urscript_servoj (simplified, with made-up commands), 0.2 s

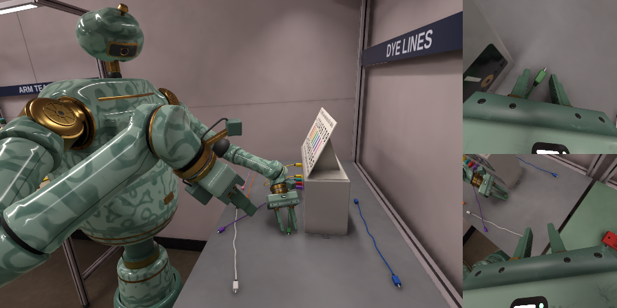R joints 39 60 -24 128 103 -93 32, 440 -232 305, 44 44 -78, 71 -70 1, 30. L joints 38 32 -52 76 91 -61 -31, 513 141 18, 23 -57 -79, -93 -38 0, 38. Torso joints 433. Base. Camera 531 -639 528, -24 93 -28, 97 23 -8
right: servoj([0.6751, 1.0481, -0.4135, 2.2290, 1.8014, -1.6180, 0.5560])
right: rq_move(186)
left: servoj([0.6697, 0.5611, -0.9064, 1.3254, 1.5800, -1.0687, -0.5415])
left: rq_move(167)
set_torso([0.433])
set_base([0.000, 0.000, 0.0000])

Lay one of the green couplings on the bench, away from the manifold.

left: rq_move(247)
set_base([0.000, 0.000, -0.0003])
